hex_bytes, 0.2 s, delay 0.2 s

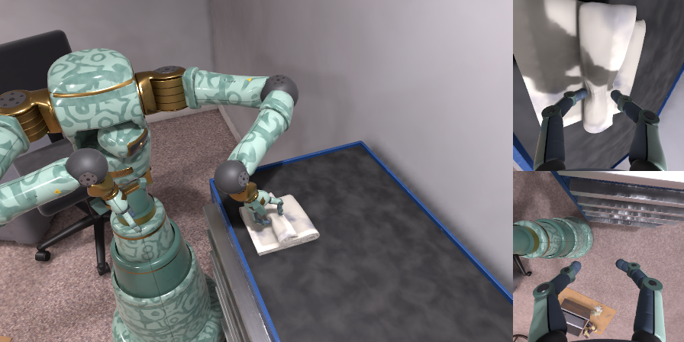R -260 594 527, 23 96 13, 50 0 -87, 36, tips 0 -24 97, 0 23 97. L 27 646 580, 48 86 17, 81 -51 29, 24, tips 0 18 96, 0 -17 97. Camera 1646, -1 66 75, 100 2 0

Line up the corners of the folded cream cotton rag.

8008008008008008008F280080080080080080080681D82A9EE7FB7FB7C08008247FF8007E3801
